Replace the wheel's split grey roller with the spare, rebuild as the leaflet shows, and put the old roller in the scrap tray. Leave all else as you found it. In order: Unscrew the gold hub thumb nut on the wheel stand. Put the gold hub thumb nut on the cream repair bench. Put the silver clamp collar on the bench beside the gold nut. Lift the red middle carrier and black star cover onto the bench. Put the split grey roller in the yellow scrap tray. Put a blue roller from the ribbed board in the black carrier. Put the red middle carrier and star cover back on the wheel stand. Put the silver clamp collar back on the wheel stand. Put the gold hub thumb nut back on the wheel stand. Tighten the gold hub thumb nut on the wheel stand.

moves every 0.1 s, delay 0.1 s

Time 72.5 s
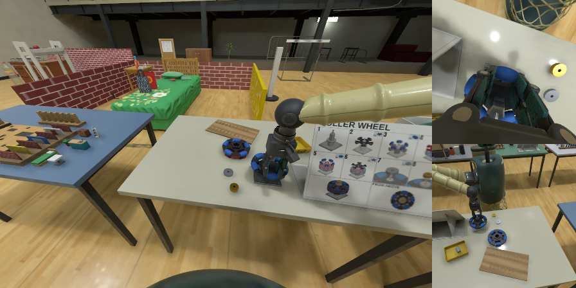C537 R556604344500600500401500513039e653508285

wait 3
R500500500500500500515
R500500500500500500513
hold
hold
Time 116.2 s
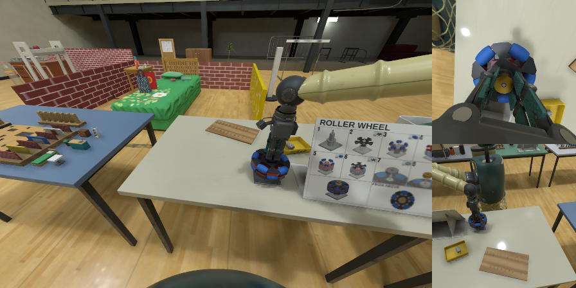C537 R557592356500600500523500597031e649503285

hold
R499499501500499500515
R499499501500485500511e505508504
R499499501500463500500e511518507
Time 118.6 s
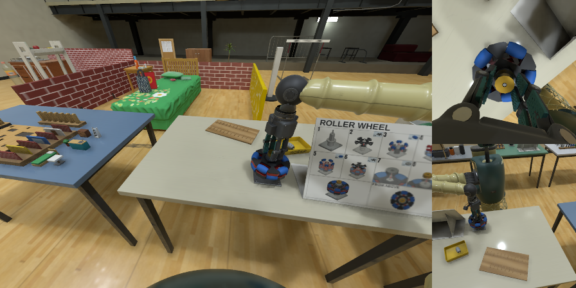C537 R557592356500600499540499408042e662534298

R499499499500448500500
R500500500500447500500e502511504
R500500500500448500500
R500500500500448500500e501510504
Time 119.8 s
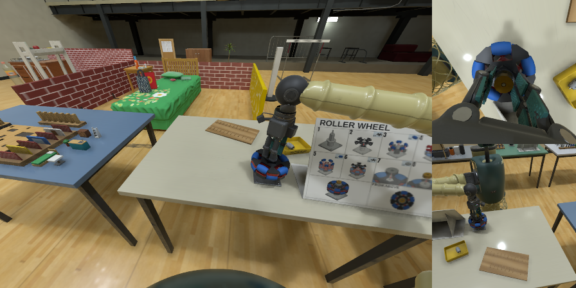C537 R557592356500600500575500566039e663544301

R499500499500552500500e499493497
R499500499500552500500
R499500499500552500500e499492497
R498500500500552500500
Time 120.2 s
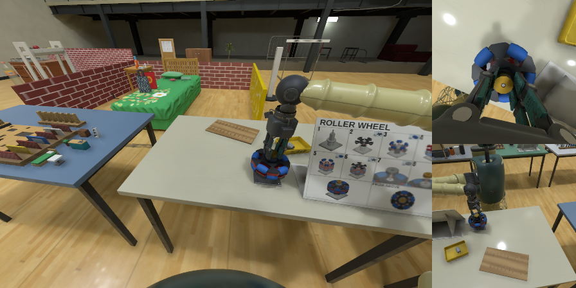C537 R557592356500600500600500497033e663540300

R498500500500553500500e498491497
R498500500500552500500
R498500500500552500500e498491497
R498500500500553500500
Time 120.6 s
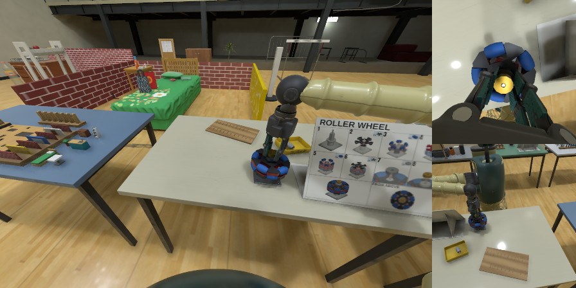C537 R557592356500600500569500428032e662536298

R498500500500552500500e497490497
R498500501500552500500
R497500501500552500500e496489498
R497500502500552500500
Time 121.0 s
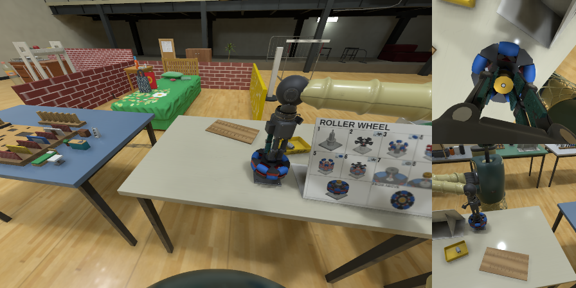C537 R557592356500600500498500400032e662532296

R497500502500552500500e497489497
R498500502500553500500
R498500502500553500500e496488496
R498500502501552500500
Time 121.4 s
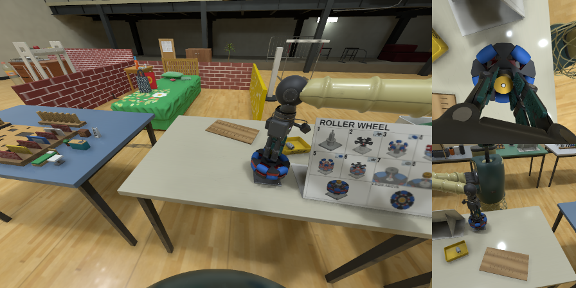C537 R557592356500600499428500431032e660527295

R499500502501552500500e496487495
R499500502501552500500
R499500502501553500500e495486495
R499500502501552500500
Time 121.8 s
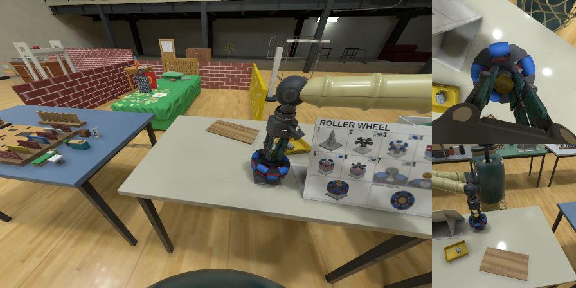C537 R557592356500600500400500502032e658521292

R500500502500553500500e493484494
R500500502500554500500e492484494
R500500502500554499500e491482494
R500500501500555499500
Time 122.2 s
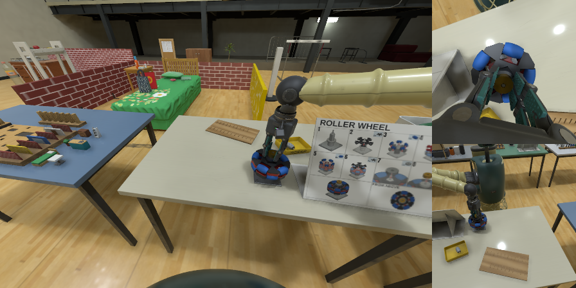C537 R557592356499600500431500573032e656515290

R500500501500556499500e488479493
R500500501500555499500
R500500501500545499500e489481494
R500500500500523499500
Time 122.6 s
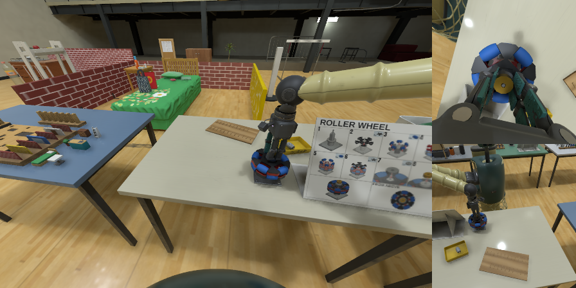C537 R557592356500600500506500600032e651506286

R500500500500506500500
hold
R500500500500500500500
R500500500500490500515
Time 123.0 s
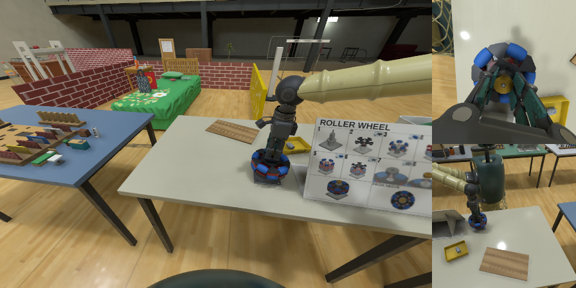C537 R557592356500600500527500596032e649503286

R500500500500468500509e508513505
R500500500500452500500e512520508
R500500500500446500500e512522508
R499500500500445500500
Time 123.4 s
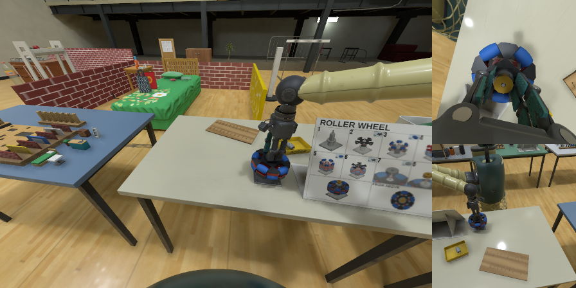C537 R557592356500600500486500599042e652508288

R499500500500446500500e509519507
R499499500500448500500
R500500500500448500500e508518507
R499500499500448500500
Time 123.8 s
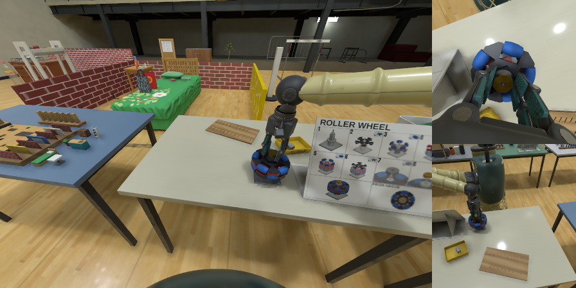C537 R557592356500600500419500559042e656516290

R499501499500448500500e507516506
R500500500500447500500
R500500500500448500500e505515506
R499500500500448500500
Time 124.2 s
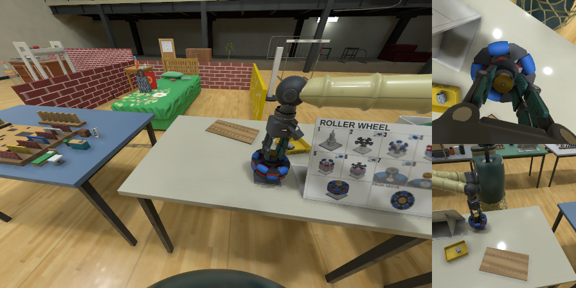C537 R557592356500600500401500484042e659523293

R499500500500448500500e504513505
R500500500500448500500
R500500500500448500500e503513505
R499500500500448500500
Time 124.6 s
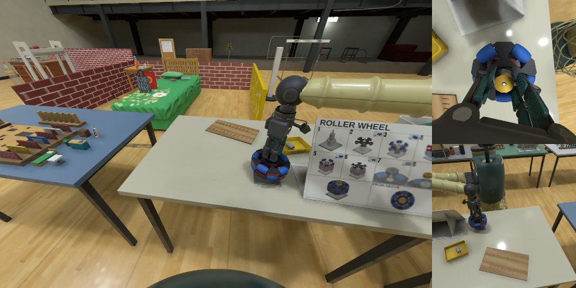C537 R557592356500600500441500419042e661528295

R499501500500448500500e503512505
R499500500500447500500
R500500500500447500500e503511504
R500499500500448500500
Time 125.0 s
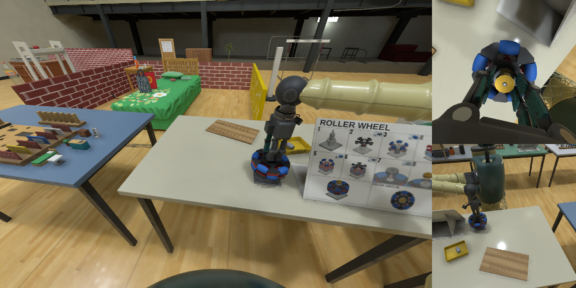C537 R557592356500600500516500401042e662533297

R500500500500448500500e502511504
R499500500500448500500
R500500500500448500500e502511504
R500499500500448500500
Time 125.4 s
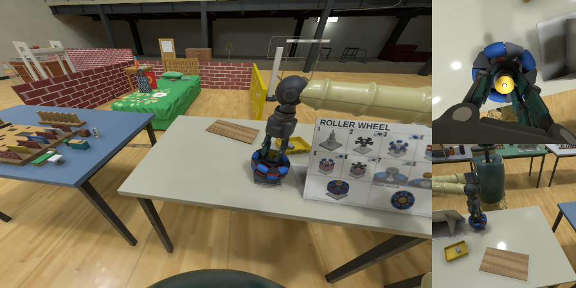C537 R557592356500600499581500441042e663537299

R500500500500448500500
R499500500500448500500e502510504
R499500499500448500500
R500501500500448500500
